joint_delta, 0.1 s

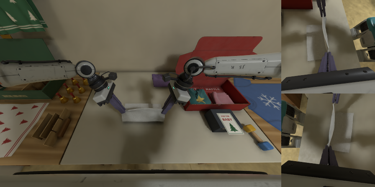R joints 101 42 -115 106 -68 63 -33, 396 -125 110, -17 27 -95, 98 -1 -18, 3. L joints 93 45 -106 105 113 -60 -37, 400 96 112, -17 -43 -89, -98 1 18, 3. Torso joints 346. Base. Head 0 50. Camera 147 0 551, 64 0 -77, 0 -100 0

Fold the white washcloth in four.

R476476510433527523457498 L484470509436521476469497 B500500500 E500500
